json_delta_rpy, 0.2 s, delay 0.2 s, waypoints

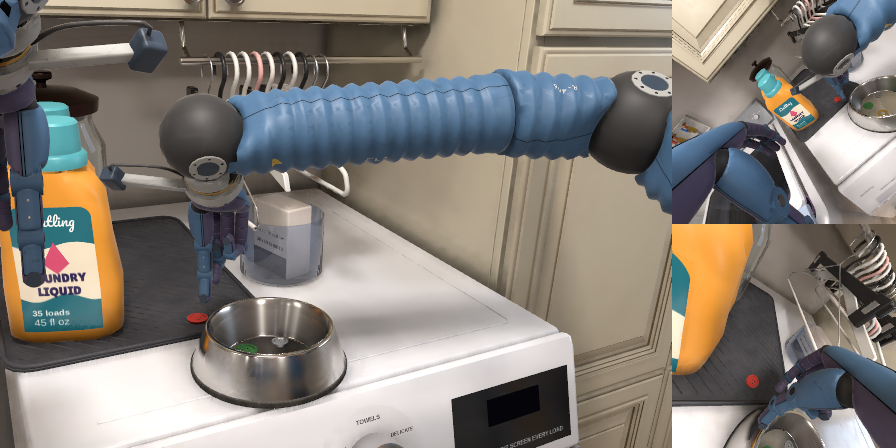R 763 212 83, 5 2 -100, 83 -56 3, 18, tips 16 17 144, 15 66 143, 6 34 80, -8 31 70. L 568 433 238, 0 0 -100, -100 0 0, 116, tips 15 27 139, 23 -111 142, 6 -111 142, -11 -112 137. Camera 5 470 442, 82 -47 -33, -48 -87 5

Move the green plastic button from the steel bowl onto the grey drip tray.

{"right": {"position": {"x": -45.1, "y": -18.1, "z": -0.4}, "rotation": {"roll": 1.2, "pitch": -0.6, "yaw": -14.9}, "grip": 0.16, "thumb": {"thumb_x": -1.6, "thumb_y": -0.8, "thumb_z": 0.0}, "index": {"index_x": -0.1, "index_y": -0.5, "index_z": 0.1}, "middle": {"middle_x": 0.5, "middle_y": 1.0, "middle_z": -0.4}, "ring": {"ring_x": 0.0, "ring_y": 0.0, "ring_z": 0.1}}, "left": {"position": {"x": 0.5, "y": -0.7, "z": -0.1}, "rotation": {"roll": 0.1, "pitch": 0.0, "yaw": 0.0}}}
